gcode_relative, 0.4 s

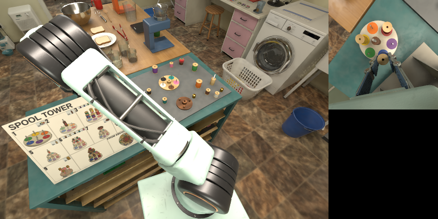R 574 335 115, 16 -8 -98, -36 -93 1, 33. Base. Head -18 54. Camera -10 113 697, 56 -18 -81, -30 -95 0

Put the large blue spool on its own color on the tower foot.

G91 G1 X-0.3 Y1.7 Z-8.0 A0.0 B0.0 C0.0 S27.2
